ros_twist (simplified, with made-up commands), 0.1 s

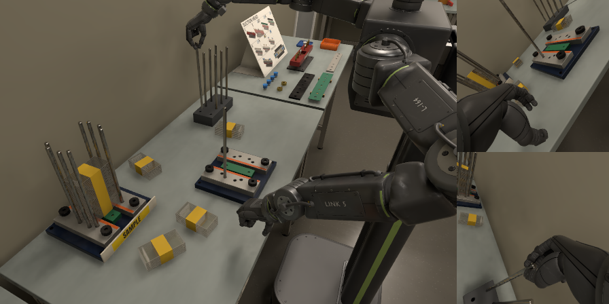R 672 -81 319, 0 0 -100, 87 49 0, 0, tips 13 31 103, 21 45 105, 5 44 104, -9 35 47, -18 34 43. L 248 399 73, 0 0 -100, -96 27 0, 43, tips 13 -11 104, 20 -67 105, 5 -67 105, -8 -34 55, -18 -33 50. Base. Camera 103 882 691, 33 -72 -61, -91 -42 1

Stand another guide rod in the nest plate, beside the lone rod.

right_twist: {linear: {x: -0.052, y: 0.088, z: 0.013}, angular: {x: -0.01, y: 0.01, z: 0.11}}
right_gripper: {position: 0.000}
right_thumb: {thumb_x: 0.000, thumb_y: 0.000, thumb_z: 0.000}
right_index: {index_x: 0.000, index_y: 0.000, index_z: 0.000}
right_middle: {middle_x: 0.000, middle_y: 0.000, middle_z: 0.000}
right_ring: {ring_x: 0.000, ring_y: 0.000, ring_z: 0.000}
right_little: {little_x: 0.000, little_y: 0.000, little_z: 0.000}
left_twist: {linear: {x: 0.000, y: 0.000, z: 0.000}, angular: {x: 0.00, y: 0.00, z: 0.00}}
left_gripper: {position: 0.042}
left_thumb: {thumb_x: 0.000, thumb_y: 0.000, thumb_z: 0.000}
left_index: {index_x: 0.000, index_y: 0.000, index_z: 0.000}
left_middle: {middle_x: 0.000, middle_y: 0.000, middle_z: 0.000}
left_ring: {ring_x: 0.000, ring_y: 0.000, ring_z: 0.000}
left_little: {little_x: 0.000, little_y: 0.000, little_z: 0.000}
cmd_vel: {linear: {x: 0.000, y: 0.000}, angular: {z: 0.00}}
